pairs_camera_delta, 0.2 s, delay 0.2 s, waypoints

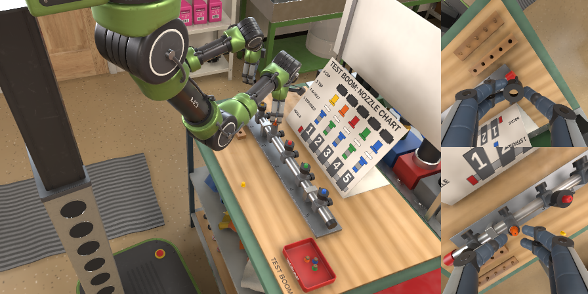R 193 -105 1379, -5 81 59, -9 58 -81, 21, tips 0 -20 145, 12 20 147, -12 16 146. L 116 -260 1487, -3 71 71, 38 -64 66, 23, tips 0 21 145, 12 -19 146, -12 -19 146. Base. Camera 1904, 3 -71 -70

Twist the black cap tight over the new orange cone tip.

R: position x=+11 y=+28 z=-71 rotation rx=-0.2 ry=+4.7 rz=+4.7 grip=+3 thumb thumb_x=+0 thumb_y=-1 thumb_z=+0 index index_x=+0 index_y=+0 index_z=+0 middle middle_x=+0 middle_y=+4 middle_z=+1 | L: position x=+10 y=+14 z=-14 rotation rx=+0.1 ry=-3.6 rz=-3.5 grip=-15 thumb thumb_x=+0 thumb_y=-17 thumb_z=-6 index index_x=+0 index_y=+14 index_z=-5 middle middle_x=+0 middle_y=+13 middle_z=-5 | base forward=+0 left=+0 turn_left=+0.0
